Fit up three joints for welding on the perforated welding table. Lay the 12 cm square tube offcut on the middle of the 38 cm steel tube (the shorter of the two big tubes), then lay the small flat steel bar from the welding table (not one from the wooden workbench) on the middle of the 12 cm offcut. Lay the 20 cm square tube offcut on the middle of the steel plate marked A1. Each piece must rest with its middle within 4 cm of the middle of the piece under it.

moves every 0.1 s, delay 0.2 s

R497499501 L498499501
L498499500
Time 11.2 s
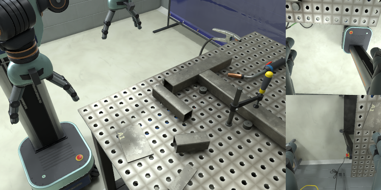C543 R437601356501600501582498557126t500425646i512574647m488574647e373563394 L477607460500600500420500440126t500575645i512426647m488426647e459548538

L499499499499500500500
L499499497498500500500
L499499495496500501500
L500499492495500502500
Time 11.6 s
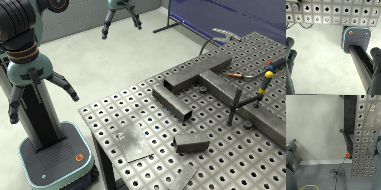C543 R437601356501600502582499557126t500425646i512574647m488574647e373565393 L477607459499600499420499440126t500575645i512426647m488426647e459549538

L501499489493500502500
L502498486492499502500
L503497484490499503500
L503497482489499504500
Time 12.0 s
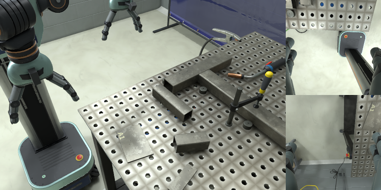C543 R437601356501600502582499557126t500425646i512574647m488574647e373565393 L479607454496599489421490440126t500575645i512426647m488426647e461551539

L504496480487499504500
L506494478486499504500
L507492476484498504500
L509491474483497505500
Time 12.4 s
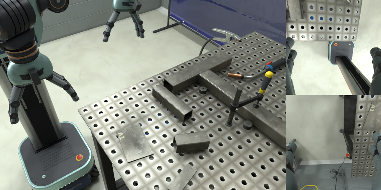C543 R437601356501600502582499557126t500425646i512574647m488574647e373565393 L482605446491595471422475442126t500575645i512426647m488426647e464556539

L511489474482496505500
L514487474481496505500
L516485474480495505500
L520483474479494505500
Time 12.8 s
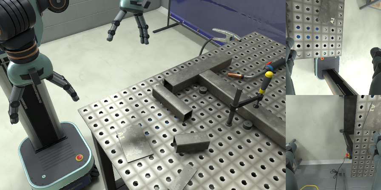C543 R437601356501600502582499557126t500425646i512574647m488574647e373565393 L488601434487583446428455448126t500575645i512426647m488426647e468563540

L524481475478492505500
L528480477477491506500
L532479480476490507500
L535479483475488508500
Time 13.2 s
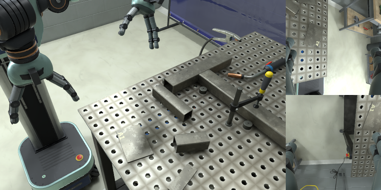C543 R437601356501600502582499557126t500425646i512574647m488574647e373565393 L499593423489560421437434459126t500575645i512426647m488426647e472573540

L536479486475487509500
L534479488475487513500e505528497
L528480491476488519500e504524497
Re499501500 L520482494477490523500e504527496
